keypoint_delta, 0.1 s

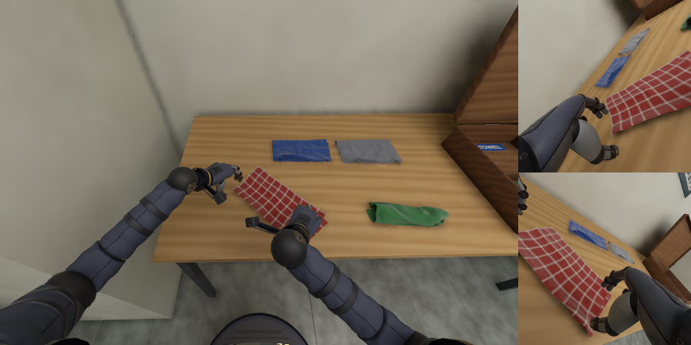R 118 595 288, 11 98 17, 47 -20 86, 60, tips 15 10 125, 23 85 126, 7 85 126, -10 40 66, -22 39 59. L -98 594 434, 13 98 15, -56 20 -80, 60, tips 15 -10 125, 24 -85 125, 6 -85 126, -10 -40 66, -21 -39 59. Base. Head 0 50. Camera 681, 0 77 64, 100 0 0

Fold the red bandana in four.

R514496524493501482484500514t500493500i500506500m500506500r500499500l500500500 L501497494497501483494500513t500506500i500494500m500494500r500499500l500500500 B500500500 E500501
